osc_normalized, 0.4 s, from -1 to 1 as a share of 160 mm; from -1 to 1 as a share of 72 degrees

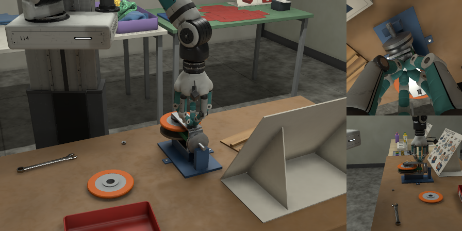R 405 469 133, 0 1 -100, -83 -55 0, 8, tips 0 -11 145, 13 -4 143, 8 11 143, -8 10 146, -10 -4 145. Camera 1439 380 664, -89 3 -45, 3 100 1

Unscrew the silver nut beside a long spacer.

[-0.008, 0.016, 0.016, 0.002, 0.002, 0.007, 1.00, 0.000, 0.000, 0.000, 0.000, 0.000, 0.000, -0.001, -0.005, -0.007, 0.007, -0.007, -0.003, 0.008, 0.000, 0.002]
